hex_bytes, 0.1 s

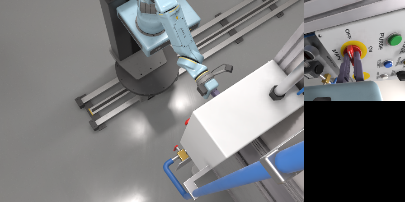R 248 1097 356, 56 0 -83, 0 -100 0, 10. Camera 2297, 0 95 31, 100 0 0

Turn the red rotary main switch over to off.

7F87FF8037EB7FF7E1FFF
